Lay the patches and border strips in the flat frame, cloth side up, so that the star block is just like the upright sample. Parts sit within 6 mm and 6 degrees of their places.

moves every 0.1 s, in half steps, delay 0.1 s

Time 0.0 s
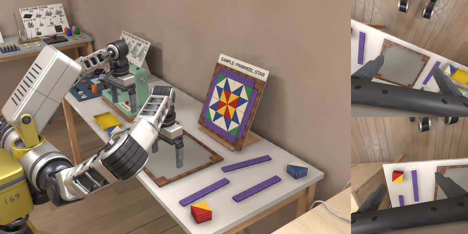C527 R488656490500600500433500575110e468607421 L448638553500600500433500575110e390616582

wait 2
R503500497500504500500
R509498490502512499500
R513496483504520499500
R517498477504528499500
R522498471504536501500
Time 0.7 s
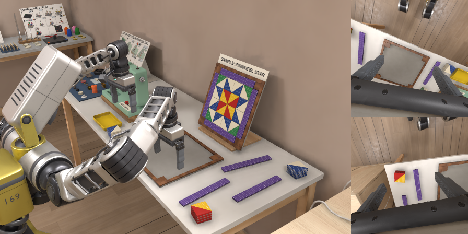C527 R490656488500600502440499580110e468608419 L448638553500600500433500575110e390616582

R524498466504542501500
R527500461506548500500
R530504458507556502500
R530508453508560506500
R528512452509564507500
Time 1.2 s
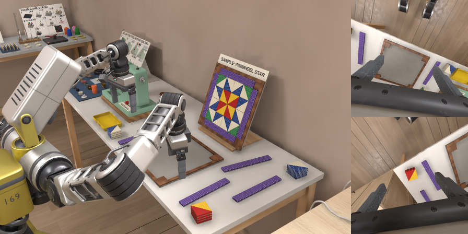C527 R498656477501600508486493599110e466616408 L448638553500600500433500575110e390616582

R527518455510568509500
R525526457510570511500
R524532460509572514500
R520536467506572517500
R517542477505572521500
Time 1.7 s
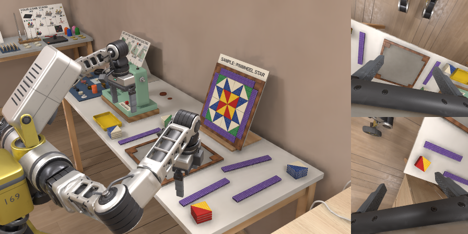C527 R505663465498598518551486585110e465631399 L448638553500600500433500575110e390616582

R516546486506572523500e512562492
R514548497504570524500e519568500
R510550509500566525500e522562507
R507550521498564526500e527558516
R505546532494562525500e532560525
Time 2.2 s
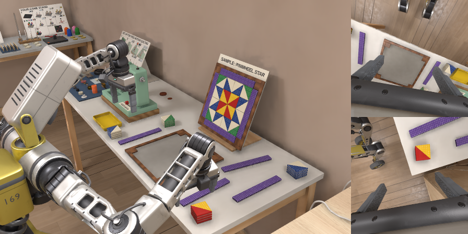C527 R508675464490596525592499540110e469645399 L448638553500600500433500575110e390616582

R504542541491558524500e533552533 Le499496503
R502536548491554522500e532542538
R500528555488550519500e535536545
R499522558484548516500e534526550
R498516560482546510500e533516552
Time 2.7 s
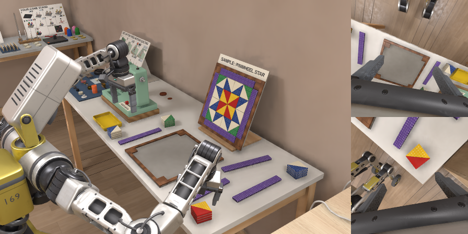C527 R509686476482595524597522486110e478658409 L448639553500600500433500575110e390616582

R496510561482544508500e532508555
R497504558482540504500e530500557
R496500554483538500500e524498551
R496496550482536498500e522494550
R497492546483534495500e521484548
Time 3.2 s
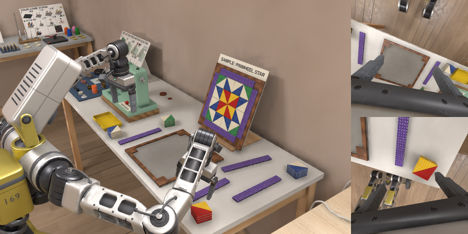C527 R508688492484598515581521445110e486660424 L448638553500600500433500575110e390616582

R497490541485532493500e516480541
R498488537488528491500e513480538
R500486532490524491500e509482533
R500488525490522491500e508484529
R498490520493518492500
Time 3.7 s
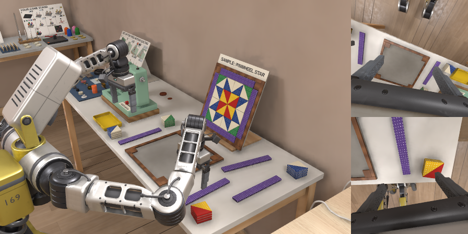C527 R508685503494600505562508422110e490656436 L448638553500600500434500575110e390616582

R499492515495514493500
R500492513496510495500
R501496508497506497500
R501498502499502498500
hold
